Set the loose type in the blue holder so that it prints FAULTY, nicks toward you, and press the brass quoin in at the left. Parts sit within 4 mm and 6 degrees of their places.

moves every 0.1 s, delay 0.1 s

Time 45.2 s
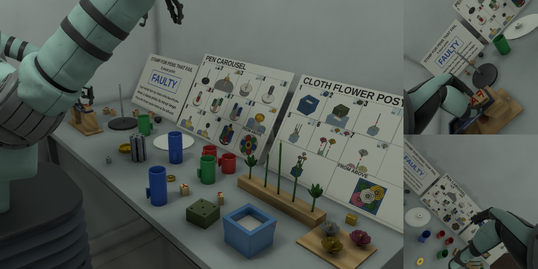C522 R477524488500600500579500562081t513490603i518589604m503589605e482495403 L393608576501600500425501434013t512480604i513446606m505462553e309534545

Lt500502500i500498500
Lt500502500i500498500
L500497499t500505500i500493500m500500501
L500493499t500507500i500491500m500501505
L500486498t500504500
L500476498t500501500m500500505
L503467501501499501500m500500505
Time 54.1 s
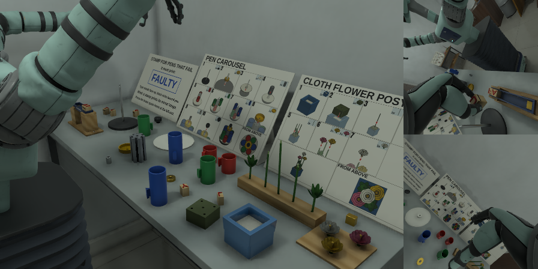C522 R477524488500600500579500562081t513490603i518589604m503589605e482495403 L391582585516599506466500594007t513476604i513450605m506462553e325532555

L487529493500474500500
L491534495500482500500
L495535497500490499500
L497528498
L499518498
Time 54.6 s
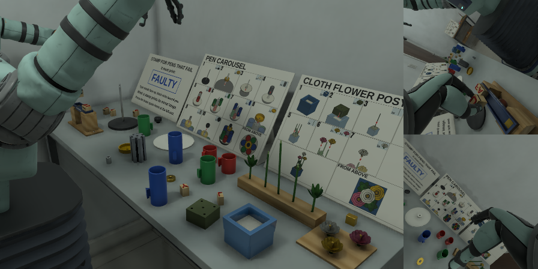C522 R477524488500600500579500562081t513490603i518589604m503589605e482495403 L386601583514599510436501577007t514476604i513450605m506462553e318532551

L500508498
L500501498501499500500
hold
L499498499500500500500
hold
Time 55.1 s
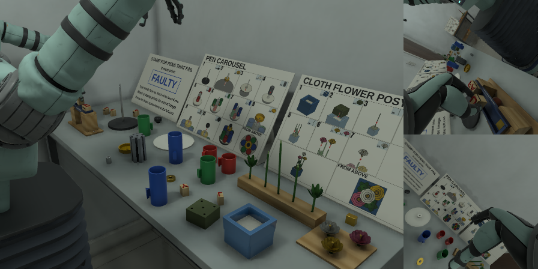C522 R477524488500600500579500562081t513490603i518589604m503589605e482495403 L386603583514598511435500576007t514476604i513450605m506462553e318532552

hold
L500499498500501500500
L501499497
L501500497500501500500
L500501498
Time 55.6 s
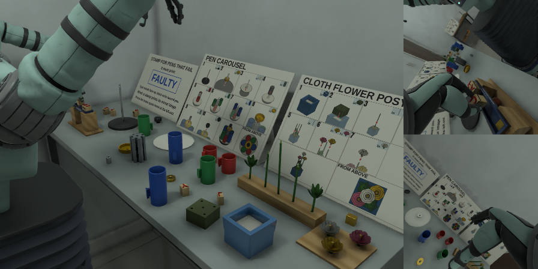C522 R477524488500600500579500562081t513490603i518589604m503589605e482495403 L386603583514598510436501577007t514476604i513450605m506462553e319533552

L500502499
L500502499
L500502499
L500502498
L500503498
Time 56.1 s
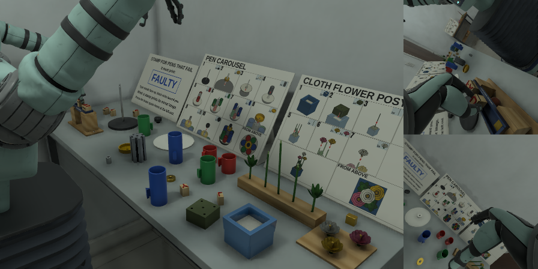C522 R477524488500600500579500562081t513490603i518589604m503589605e482495403 L387606583514599510437501577007t513476604i513450605m506462553e319533553

L500503499
L499502499
L499501498
hold
hold
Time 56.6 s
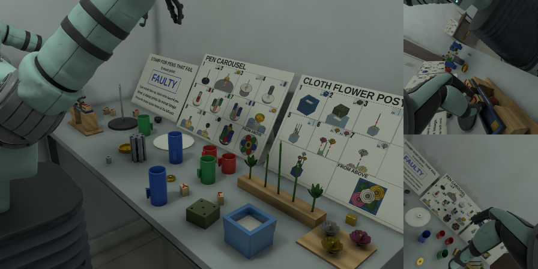C522 R477524488500600500579500562081t513490603i518589604m503589605e482495403 L386608583514598510437501577007t513476604i513450605m506462553e320534553

L500498499
hold
Lt501491498i501508498
Lt500497499i500503499
Lt500501500i500499500
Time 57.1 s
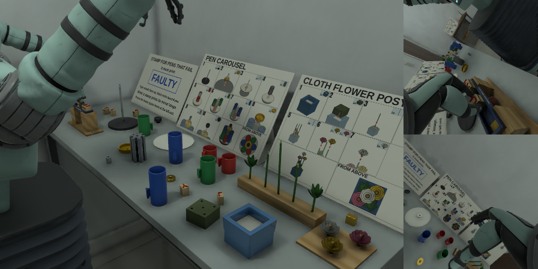C522 R477524488500600500579500562081t513490603i518589604m503589605e482495403 L386608583514599510437501577007t514475604i513449606m506462553e320534553

Lt500502500
Lt500502500i500498500
Lt500502500i500498500
Lt500505500i500493500m500500501
L500493498t500506500i500491500m500500502
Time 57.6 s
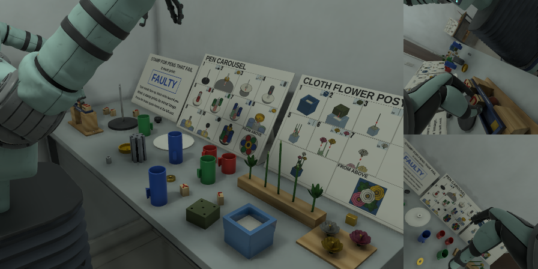C522 R477524488500600500579500562081t513490603i518589604m503589605e482495403 L386608583514599510437501577012t513478604i513447606m506462553e320534553

L501486498t500504500m500502506
L505479494m500501507
L512475488500501501500m500501506
L525477478500503501500m500500504
L537483470499504501500m500500503
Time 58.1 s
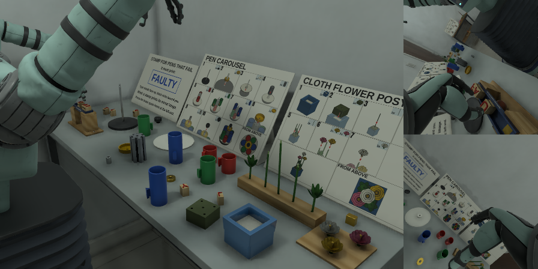C522 R477524488500600500579500562081t513490603i518589604m503589605e482495403 L392598578513599510438500579020t513483604i513438606m506464561e319532552

L542488466498505501500
L543491465498505501500
L542493465499505501500
L542494464499505501500e533504515
L542494463499504501500
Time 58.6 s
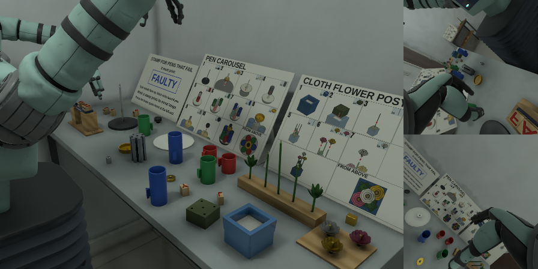C522 R477524488500600500579500562081t513490603i518589604m503589605e482495403 L413594561511599507445500584020t513483604i513438606m506463562e332535559

L542495464499504502500
L543496464499505501500
L543496465499505501500
L542497465499504501500
L542497464499504501500
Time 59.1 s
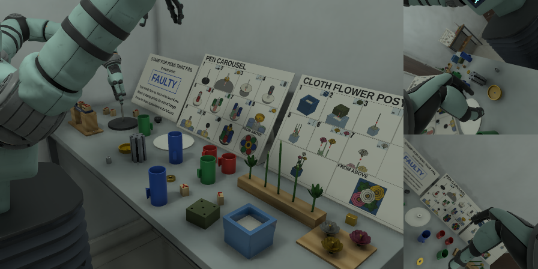C522 R477524488500600500579500562081t513490603i518589604m503589605e482495403 L437593542507600504453500588020t513483604i513438606m506463562e356537565

L542498464499505501500
L542498465499505501500
L538498469500504501500
L532498473500503500500e541499489
L523498480500502500500e528500491
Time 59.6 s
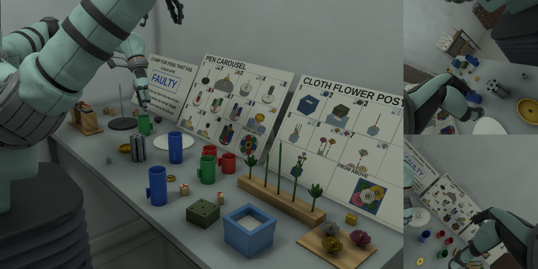C522 R477524488500600500579500562081t513490603i518589604m503589605e482495403 L459592524504600503460499592020t513483604i513438606m506463562e382538562

L514499488e518503494
L506499494500501499500e509503497
Le503501499
hold
hold
